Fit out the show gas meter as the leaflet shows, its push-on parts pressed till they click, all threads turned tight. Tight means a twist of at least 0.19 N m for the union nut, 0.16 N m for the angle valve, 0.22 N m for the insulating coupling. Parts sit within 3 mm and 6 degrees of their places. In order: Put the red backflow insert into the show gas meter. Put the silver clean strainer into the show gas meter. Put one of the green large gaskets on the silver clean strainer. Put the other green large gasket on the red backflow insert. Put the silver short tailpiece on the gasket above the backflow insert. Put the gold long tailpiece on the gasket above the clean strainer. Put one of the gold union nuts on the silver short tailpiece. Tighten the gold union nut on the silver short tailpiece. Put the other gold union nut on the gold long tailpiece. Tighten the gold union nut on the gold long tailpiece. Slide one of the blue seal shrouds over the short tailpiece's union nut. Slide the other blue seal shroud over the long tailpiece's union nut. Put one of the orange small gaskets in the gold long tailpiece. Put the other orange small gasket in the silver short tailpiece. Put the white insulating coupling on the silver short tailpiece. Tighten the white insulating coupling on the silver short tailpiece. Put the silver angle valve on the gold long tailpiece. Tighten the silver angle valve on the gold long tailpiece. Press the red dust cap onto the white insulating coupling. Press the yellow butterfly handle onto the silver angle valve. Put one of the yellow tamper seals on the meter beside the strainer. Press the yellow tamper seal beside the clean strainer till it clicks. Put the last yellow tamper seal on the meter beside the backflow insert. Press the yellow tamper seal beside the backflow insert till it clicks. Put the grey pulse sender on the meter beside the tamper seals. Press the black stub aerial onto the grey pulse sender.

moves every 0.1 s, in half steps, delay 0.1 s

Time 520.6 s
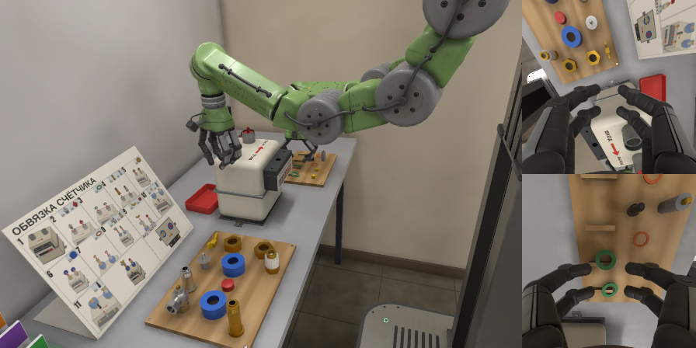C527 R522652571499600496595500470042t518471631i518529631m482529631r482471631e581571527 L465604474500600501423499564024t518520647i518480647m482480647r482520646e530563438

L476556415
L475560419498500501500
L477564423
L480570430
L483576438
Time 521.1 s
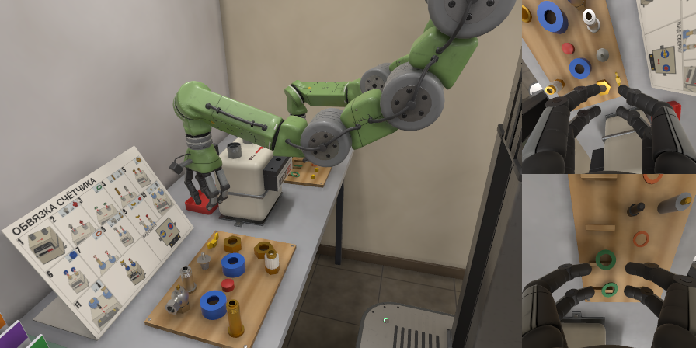C527 R522652571499600496595500470042t518471631i518529631m482529631r482471631e581571527 L458621452500600501423500564024t518520647i518480647m482480647r482520646e530570428

L486576451
L491570469
L498556484
L501540493
L502520499
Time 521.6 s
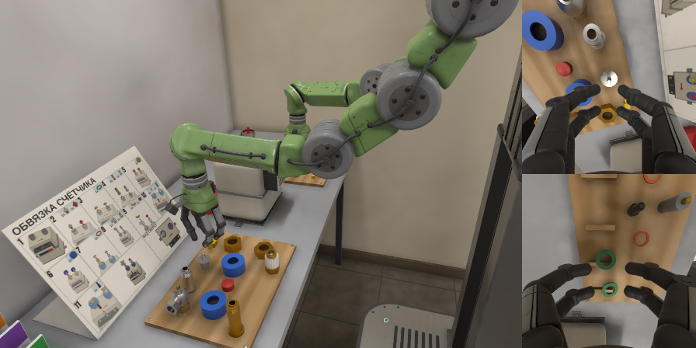C527 R522652571499600496595500470042t518471631i518529631m482529631r482471631e581571527 L455639443500600500423500564024t518520647i518480647m482480647r482520646e529574423

hold
hold
hold
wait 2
L503498501
hold
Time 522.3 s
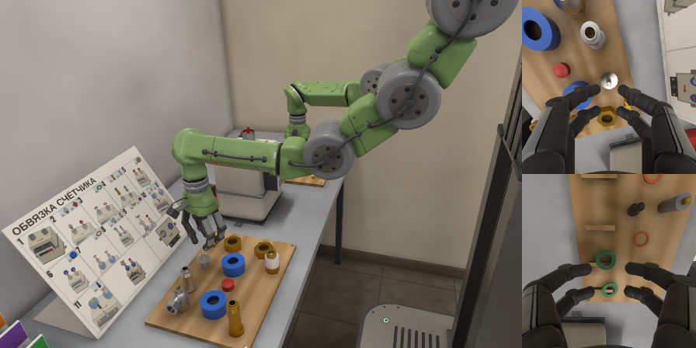C527 R522652571499600496595500470042t518471631i518529631m482529631r482471631e581571527 L455641443500600500423499564024t518520647i518480647m482480647r482520646e530574423

hold
hold
L502518499
L504536498
L504536498
L502526499500500500500t500497500i500503500m500503500r500498500
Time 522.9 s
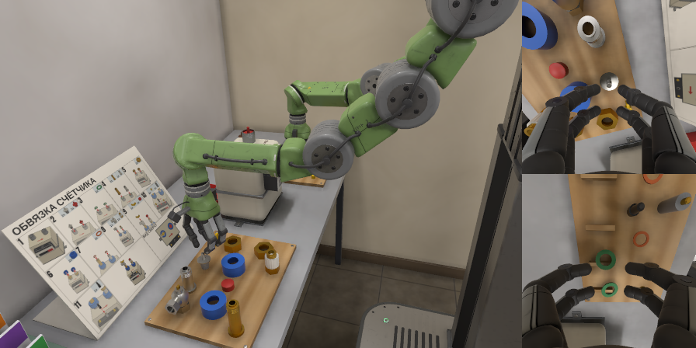C527 R522652571499600496595500470042t518471631i518529631m482529631r482471631e581571527 L455645443500600500423500564024t518520647i518480647m482480647r482520646e530575423

L502516499t500495500i500505500m500505500r500495500
L504510498i500505500
L502504499t500495500i500505500m500505500r500495500
Lt500495500i500505500m500505500r500495500
Lt500495500i500505500m500505500r500495500
